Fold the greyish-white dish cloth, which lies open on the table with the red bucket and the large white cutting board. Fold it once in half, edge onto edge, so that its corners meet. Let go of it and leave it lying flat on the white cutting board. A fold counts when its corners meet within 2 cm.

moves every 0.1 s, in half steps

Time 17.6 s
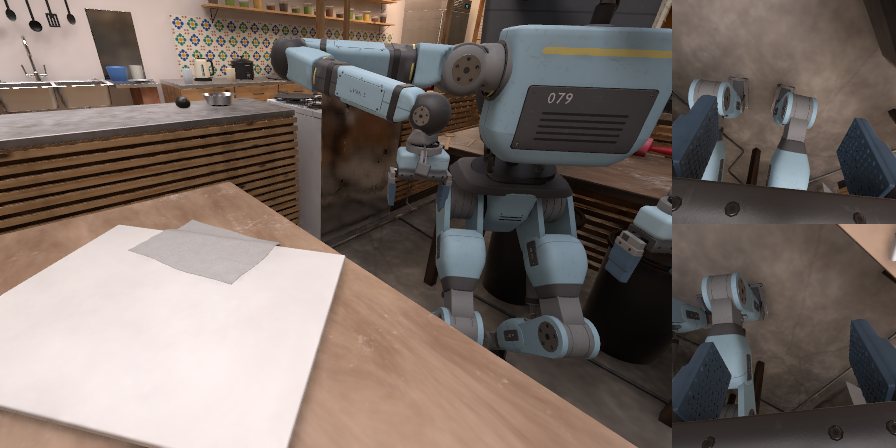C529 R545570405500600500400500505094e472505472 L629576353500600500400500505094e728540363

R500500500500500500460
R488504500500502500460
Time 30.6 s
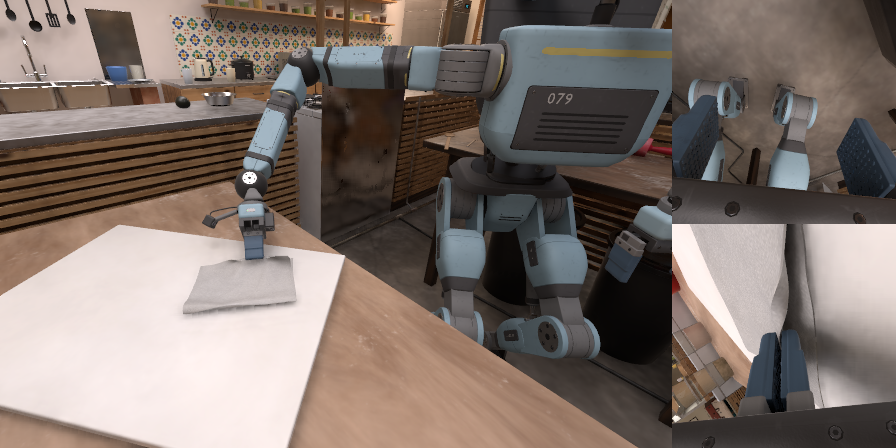C529 R458602393515564425488577563004e477511503 L629576353500600500400500505094e728540363

hold
hold
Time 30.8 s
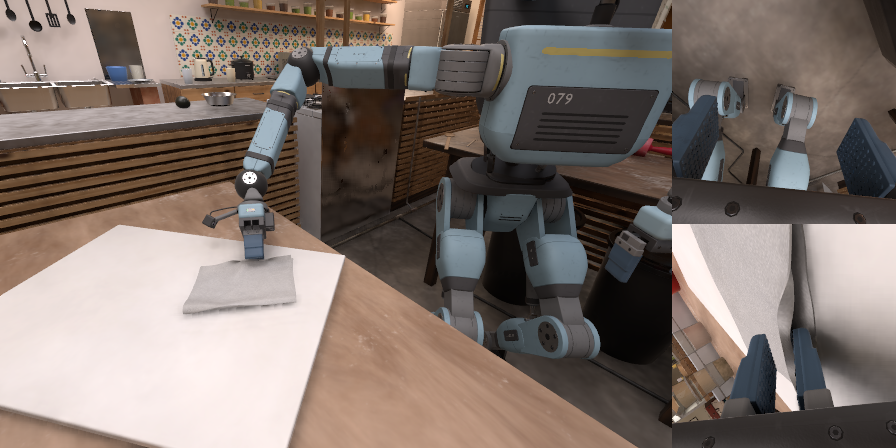C529 R458602393515564425488577563018e477511503 L629576353500600500400500505094e728540363

R499496504
R497488514e508504522
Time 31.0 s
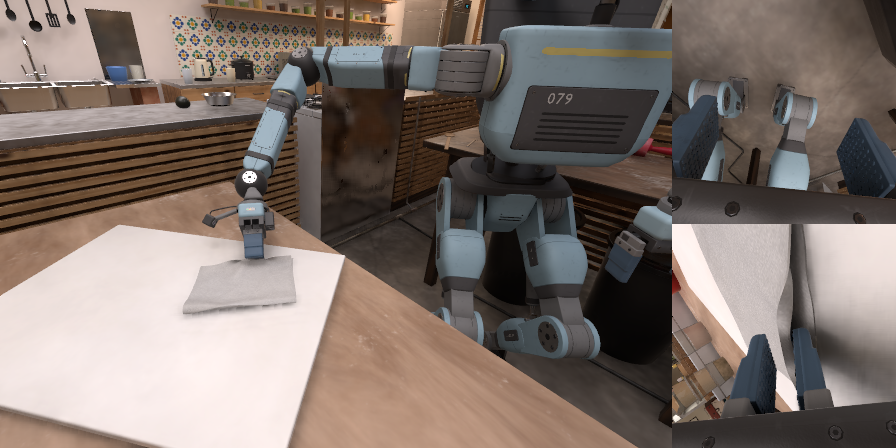C529 R458601394515564425487577563018e478511504 L629576353500600500400500505094e728540363

R495478524e513504537
R494470531502498500500e513494537
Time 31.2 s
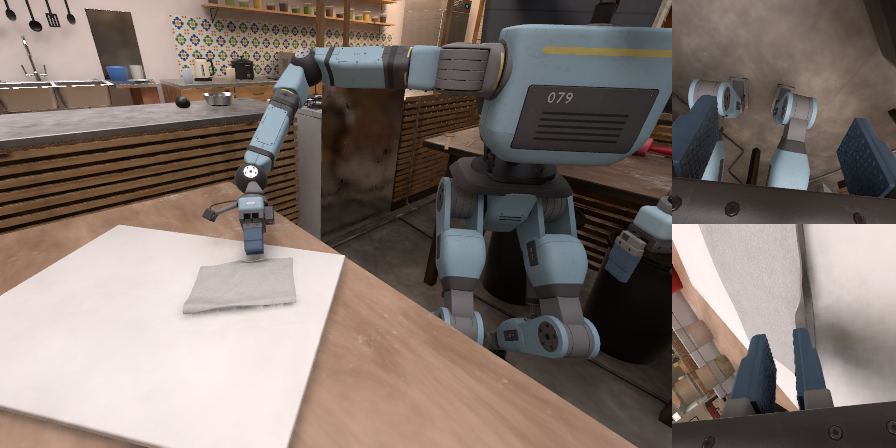C529 R458598397515564425487577563018e479511508 L629576353500600500400500505094e728540363

R494464531508498502500e512480533
R496456522516500503500e507458518 Le500500500
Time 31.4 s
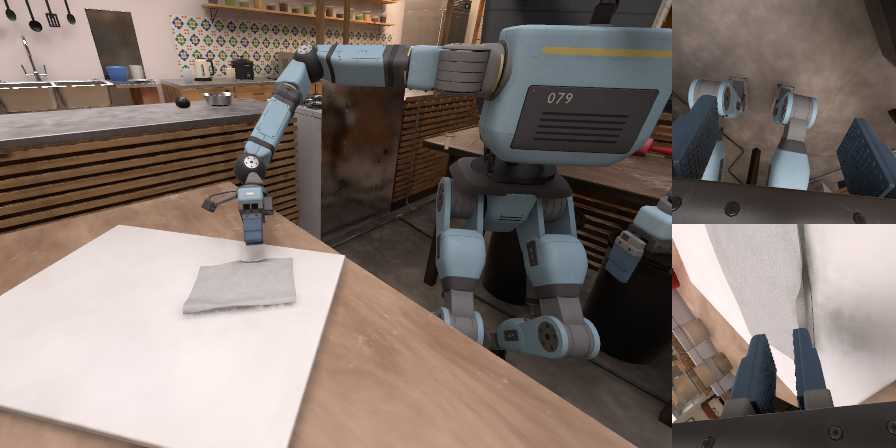C529 R457593400515568428486574566018e481509512 L629576353500600500400500505094e728540363

R497452514523500507540e501436496
R498452508529500508540e497432483
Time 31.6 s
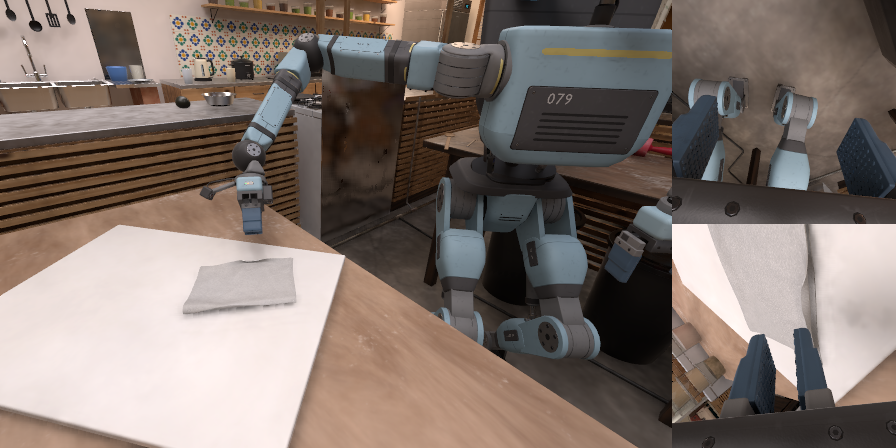C529 R457588402513575435484566573030e481502512 L629576353500600500400500506094e728541363

R499452504531500506540e497434475
R500452502529500506540
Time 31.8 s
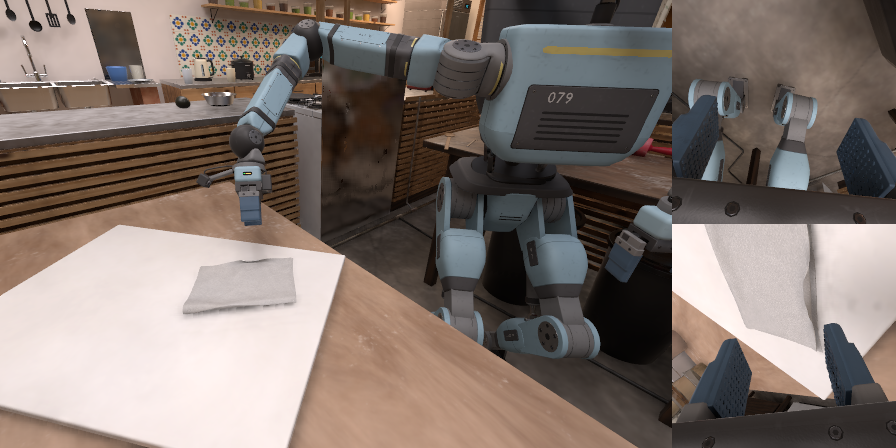C529 R457583402511583445483556581069e480494509 L629576353500600500400500505094e728540363

R499454504529500506535
R497456504527500505500
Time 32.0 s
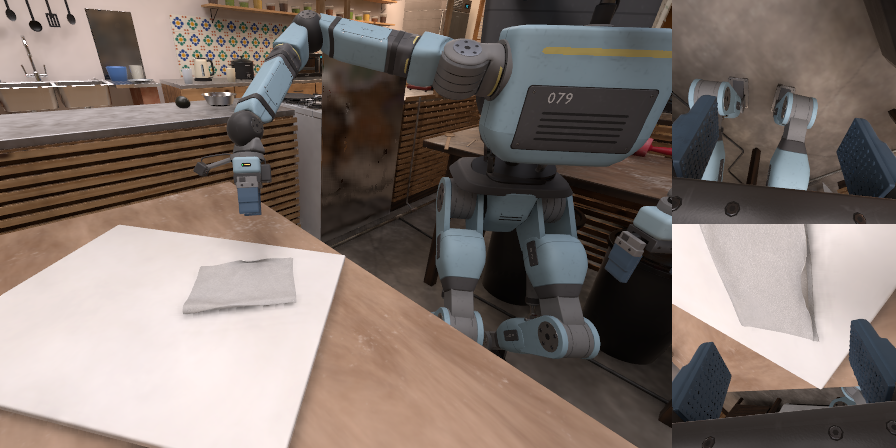C529 R457577403509588454482547587094e481489507 L629576353500600500400500505094e728540363

R499464504524500505500
R499470504520500504500
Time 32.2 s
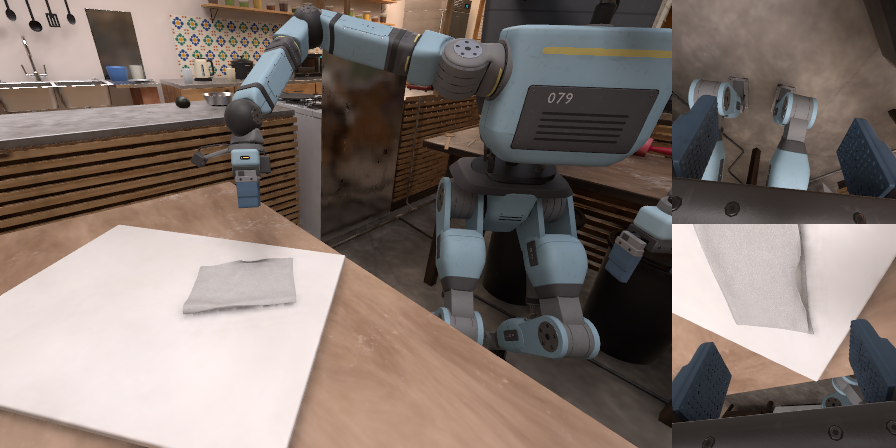C529 R456573403508592462481539590094e481486506 L629576353500600500400500505094e728540363

R500478502514500503500
R500490500
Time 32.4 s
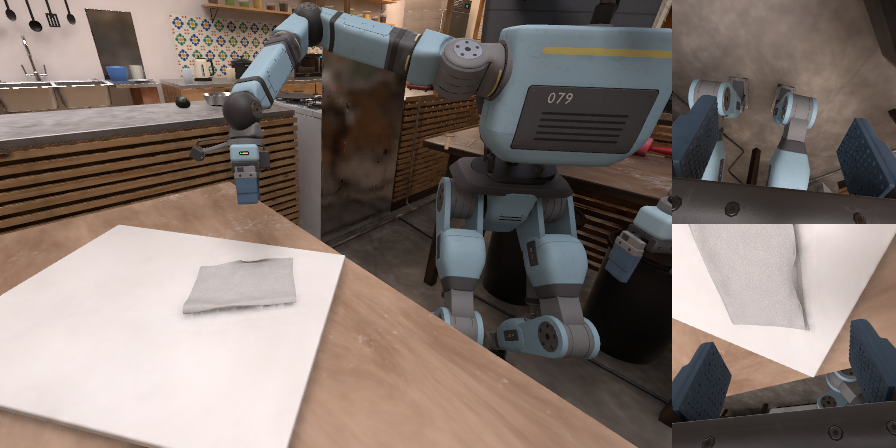C529 R456571403507594466481535592094e481485505 L629576353500600500400500505094e728540363

hold
R500500500500500500500
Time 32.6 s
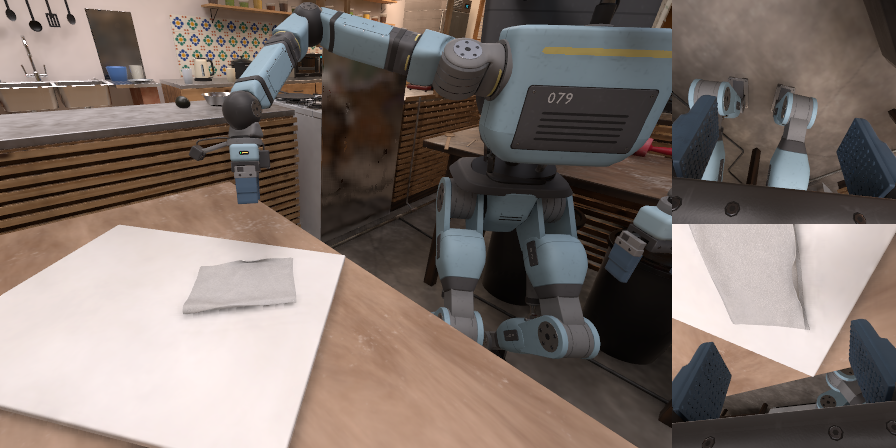C529 R456571403507594466481535592094e481485505 L629576353500600500400500505094e728540363

hold
hold
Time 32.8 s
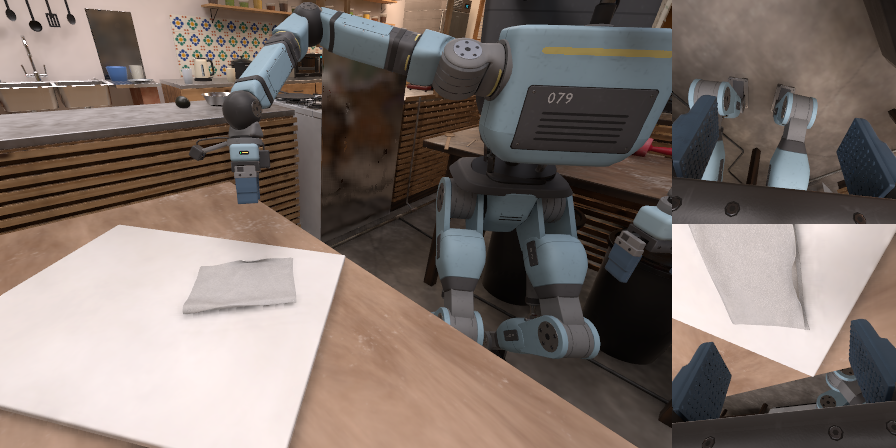C529 R456571403507594466481534592094e481485505 L629576353500600500400500505094e728540363

hold
hold
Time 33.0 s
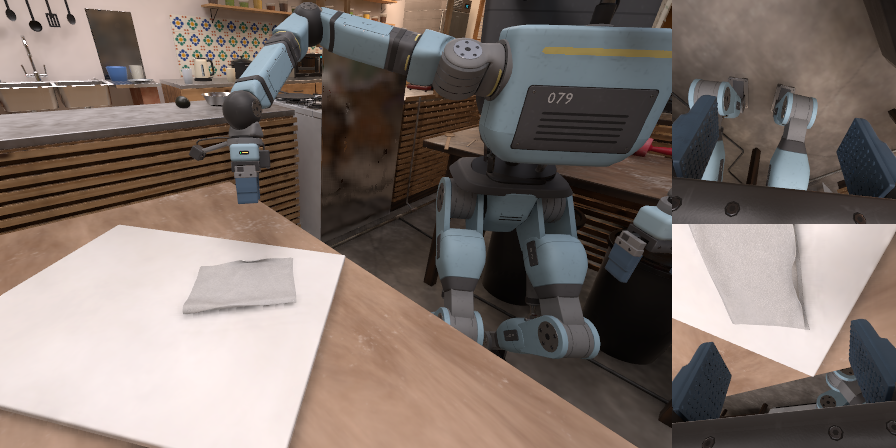C529 R456571403507594466481534592094e481485505 L629576353500600500400500505094e728540363

hold
hold
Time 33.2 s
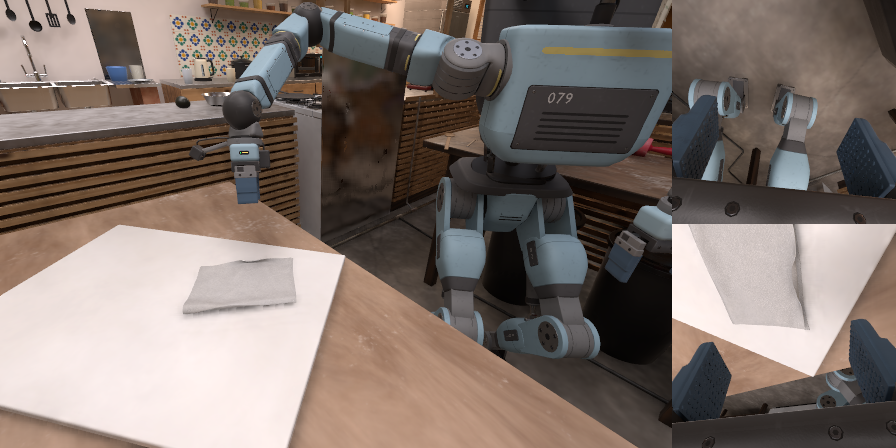C529 R456571403507594466481534592094e481485505 L629576353500600500400500505094e728540363

done
